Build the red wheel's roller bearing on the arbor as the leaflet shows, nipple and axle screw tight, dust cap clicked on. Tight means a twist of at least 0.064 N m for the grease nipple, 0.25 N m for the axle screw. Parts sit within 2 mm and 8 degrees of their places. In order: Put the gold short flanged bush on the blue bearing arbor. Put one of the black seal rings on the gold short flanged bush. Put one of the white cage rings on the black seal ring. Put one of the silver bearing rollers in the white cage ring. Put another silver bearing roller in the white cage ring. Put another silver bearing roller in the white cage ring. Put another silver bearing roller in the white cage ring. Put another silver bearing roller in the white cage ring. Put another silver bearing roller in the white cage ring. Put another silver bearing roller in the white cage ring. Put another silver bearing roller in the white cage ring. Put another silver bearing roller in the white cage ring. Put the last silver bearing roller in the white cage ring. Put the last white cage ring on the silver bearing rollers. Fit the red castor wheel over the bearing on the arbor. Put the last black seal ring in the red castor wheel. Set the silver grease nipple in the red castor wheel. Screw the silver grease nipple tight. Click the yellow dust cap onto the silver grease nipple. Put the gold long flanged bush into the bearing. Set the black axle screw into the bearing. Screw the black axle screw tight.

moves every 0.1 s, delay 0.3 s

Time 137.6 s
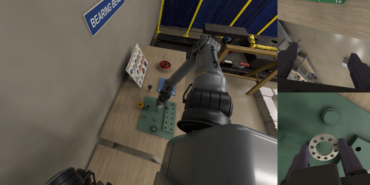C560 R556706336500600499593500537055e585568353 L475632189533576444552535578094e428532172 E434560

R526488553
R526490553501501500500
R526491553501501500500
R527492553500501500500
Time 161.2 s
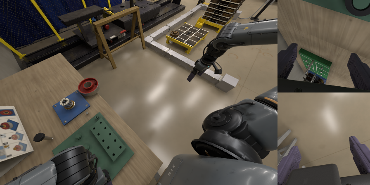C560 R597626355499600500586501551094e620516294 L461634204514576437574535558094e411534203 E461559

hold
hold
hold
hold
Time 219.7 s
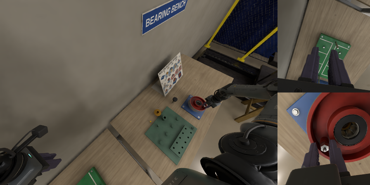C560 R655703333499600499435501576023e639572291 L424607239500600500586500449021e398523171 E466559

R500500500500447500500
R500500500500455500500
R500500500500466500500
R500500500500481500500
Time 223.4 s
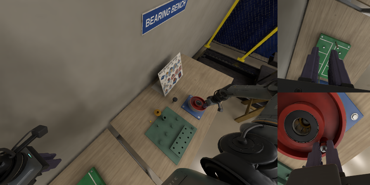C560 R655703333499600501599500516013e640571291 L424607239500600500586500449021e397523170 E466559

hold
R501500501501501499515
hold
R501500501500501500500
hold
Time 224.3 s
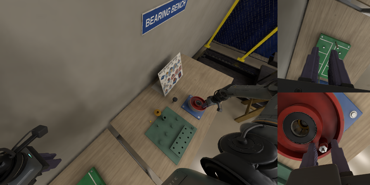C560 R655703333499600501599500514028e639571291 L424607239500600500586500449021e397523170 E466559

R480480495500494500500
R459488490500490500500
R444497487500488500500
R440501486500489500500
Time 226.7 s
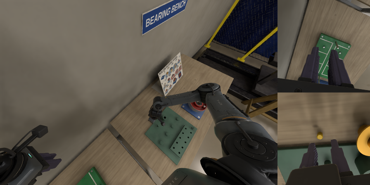C560 R529717303500600500556500583028e594610313 L424607239500600500586500449021e398522171 E466559

hold
R500507501
R500514501
R500516500
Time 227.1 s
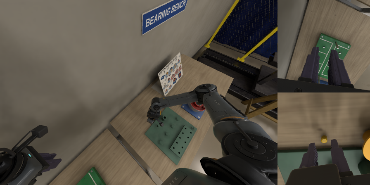C560 R529717303500600500556500583028e594611313 L424607239500600500586500449021e397523171 E466559

R500514501
R501511501
R501508500
R500505499
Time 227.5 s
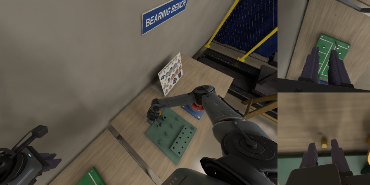C560 R529723303500600500556500583028e592613312 L424607239500600500586500449021e398523171 E466559

hold
hold
hold
R500500501500500500472
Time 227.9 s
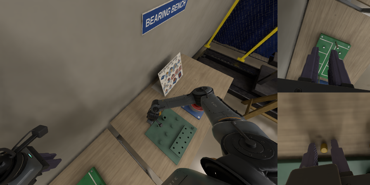C560 R529726303500600500556500583028e592615311 L424607239500600500586500449021e397523171 E466559

hold
hold
hold
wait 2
R500495500
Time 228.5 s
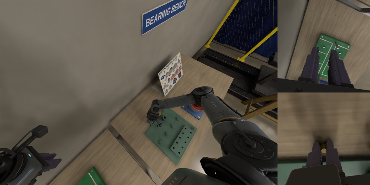C560 R529726303500600500556500583013e592615311 L424607239500600500586500449021e397523171 E466559

R501486500
R510477502500501500500
R524471505499502499500
R539470509499503499500e537471500
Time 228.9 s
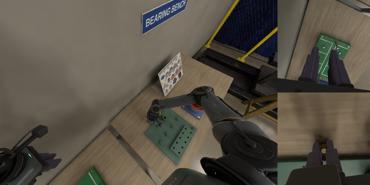C560 R530721303500600500556500583013e593613312 L424607239500600500586500449021e397523171 E466559

R548474512500504500500e544466495
R553480512500504500500
R554483512500503500500
R554485513500502500500
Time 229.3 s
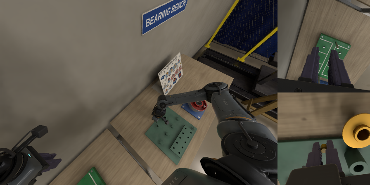C560 R548709308500600500560500580013e608601311 L424607239500600500586500449021e397523170 E466559

R555487513500503500500
R555488513500503500500
R556489513500503500500
R556489513500503500500
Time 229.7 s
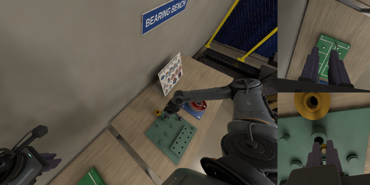C559 R572701316500600500564500577013e626585306 L424605242500600500586500449021e397521174 E466559

R556490513500503500500
R556491513500503500500
R557492513500503500500
R557493513500503500500
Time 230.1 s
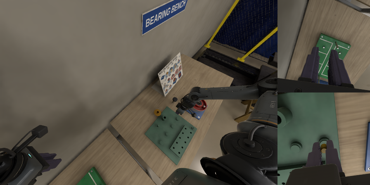C559 R594697321500600500567500574013e637572296 L424605242500600500586500449021e397521174 E466559

R556494513500503500500e508487487
R556494513500503500500e506491489
R556495514500503500500e505493491
R557496513500503500500
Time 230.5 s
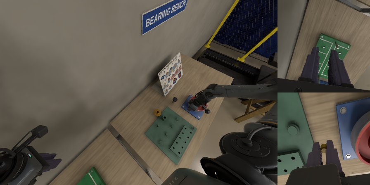C559 R622693327500600500571500571013e642563289 L424605242500600500586500449021e397520174 E466559

R557497513501503500500
R550502511501503500500
R538510509500503499500
R522511506500502499500
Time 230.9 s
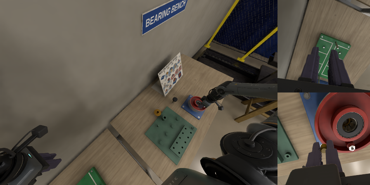C559 R644692332499600500573501568013e643561287 L424605242500600500586500449021e397520174 E466559

R508506502
R502501500
hold
hold
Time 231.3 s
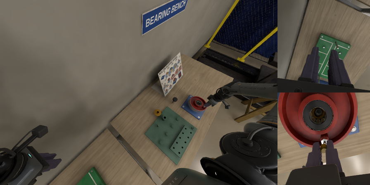C559 R655695335500600500576500566013e641565290 L424605242500600500586500449021e397520174 E466559

R499503500
R499506500
R500508500
R500507500
R500506500
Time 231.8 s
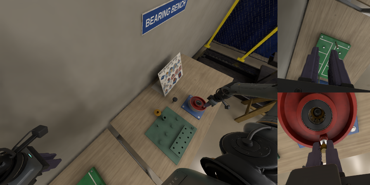C559 R655696335500600500575500566013e641566290 L424605242500600500586500449021e397520174 E466559

R500504500
R500504500
R500504500
hold
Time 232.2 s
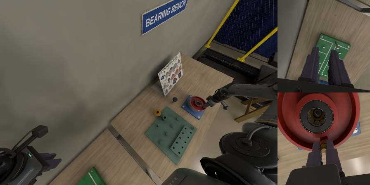C559 R655699335500600500575500566013e640568292 L424605242500600500586500449021e397520174 E466559

hold
hold
R500501500
R500499500
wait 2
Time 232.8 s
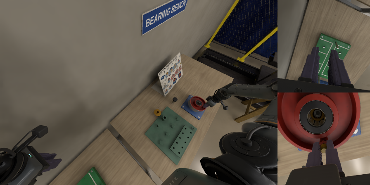C558 R655699335500600500576500566013e640568292 L424605242500600500586500449021e397521174 E466559

hold
R500499500500500500537
hold
hold
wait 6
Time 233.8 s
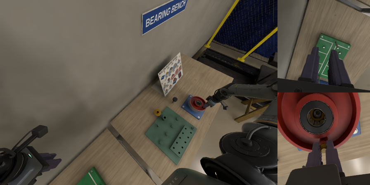C560 R655701333500600500575500566013e640570289 L424607239500600500586500449021e397523171 E466559

hold
hold
hold
R498494500
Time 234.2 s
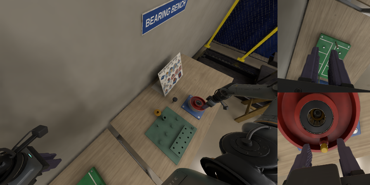C559 R655699335500600500575500566050e640568292 L424605242500600500586500449021e397520174 E466559

R495483499500498500500
R483480498500495500500
R463487496499492500500
R447495495499491500500
R443499494500491500500
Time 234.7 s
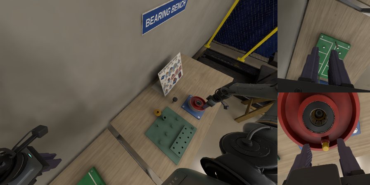C560 R653696333500600500574500568050e642565287 L424607239500600500586500449021e397523171 E466559

R443501494500492500500
R443502494500492501500
R443503495500492501500
R444504495500492500500
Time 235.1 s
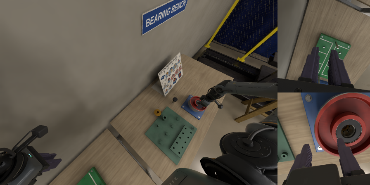C559 R631692333500600500564500576050e642563289 L424605242500600500586500449021e397520174 E466559

R443505494500492500500
R444506494499492500500
R444506495499492500500
R444507495500492500500
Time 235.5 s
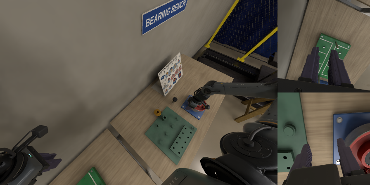C560 R602696328500600500553500585050e638571292 L424607239500600500586500449021e397523171 E466559

R444507494500492500500
R444508494500492500500e472526523
R444509495500492500500
R444510495500492500500
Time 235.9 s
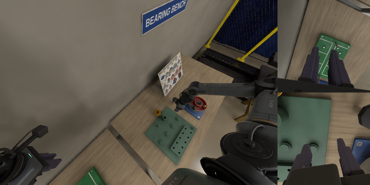C559 R578696327500600500542500591050e630580303 L424605242500600500586500449021e397520174 E466559

R451512494500491500500
R460513496500491500500
R474511498500494500500
R489505499
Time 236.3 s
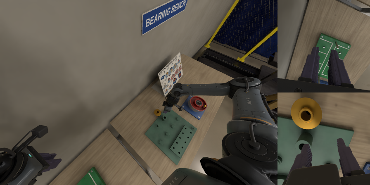C560 R553703322500600500530500595050e615594310 L424607239500600500586500449021e398523171 E466559

hold
R501500500
hold
R499504500
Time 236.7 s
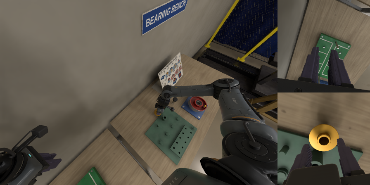C560 R547706322500600500525500597050e609598312 L424607239500600500586500449021e398523171 E466559

R500510500
R500514500
R500515500
R500513500
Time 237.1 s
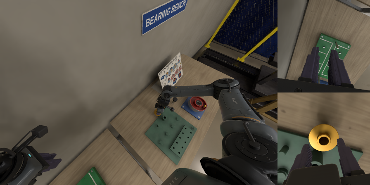C560 R547707322500600500525500597050e609599312 L424607239500600500586500449021e398523171 E466559

R500509501
R499506500
R500503500
hold
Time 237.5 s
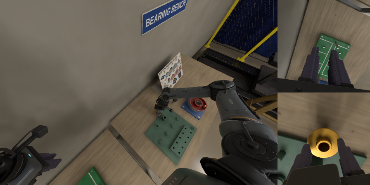C560 R546714322500600500525500597050e607602312 L424607239500600500586500449021e398523171 E466559

hold
hold
R500500500500500500460
R500500500500500500460
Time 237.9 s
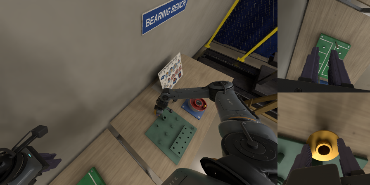C560 R547714322500600500525500597050e607602312 L424607239500600500586500449021e398523171 E466559

R500500500500500500460
hold
hold
R500500500500500500460
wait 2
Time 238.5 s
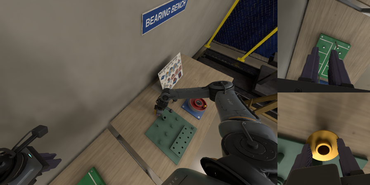C560 R546714322500600500525500597030e607602312 L424607239500600500586500449021e397523171 E466559

R500495500
R501487500
R510480503500501500500
R527475507500503500500
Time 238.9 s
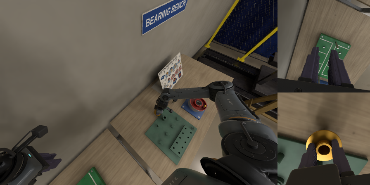C560 R547714322500600500525500597030e607602312 L424607239500600500586500449021e397523171 E466559

R543475509500504500500
R551478510500504500500
R552482510500503500500
R552484511500503500500
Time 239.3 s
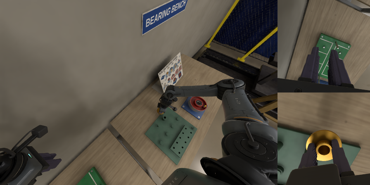C560 R557704324500600500528500596030e617594309 L424607239500600500586500449021e398523170 E466559

R553485511500504500500
R554485512500504500500
R555485512500504500500
R554486511500504499500
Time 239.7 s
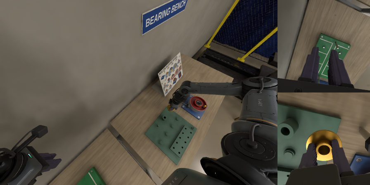C560 R583696330500600500534500594030e631581300 L424607239500600500586500449021e397523170 E466559

R554487511500503499500
R554488511500503500500
R555489511500504500500e510487486
R555489511500504500500
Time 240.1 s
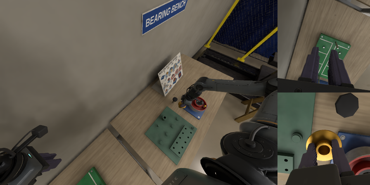C560 R607691335500600500539500592030e638570292 L424607239500600500586500449021e397523170 E466559

R554490512501504500500
R556492511500504499500
R548498510500504499500
R536506508500504499500
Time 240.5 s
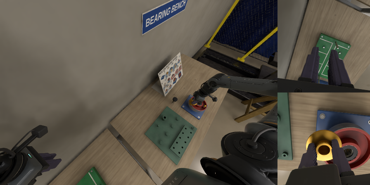C560 R629687339500600500544500590030e642565287 L424607239500600500586500449021e397523170 E466559

R521508504
R508504501
hold
R500499501
